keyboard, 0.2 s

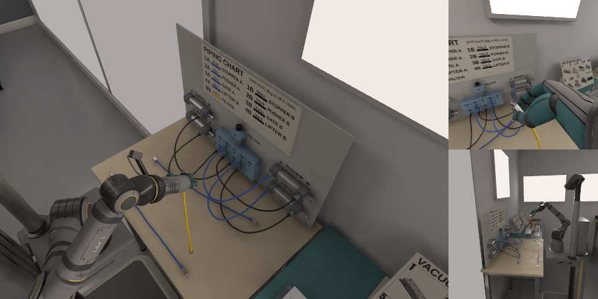R -109 672 483, -1 72 70, 100 6 -5, 8, tips 12 29 104, 19 50 105, 4 50 105. Base. Camera 1058, 0 75 66, 100 -1 0

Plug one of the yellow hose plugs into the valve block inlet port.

> d3 f1 s8 e1 x8
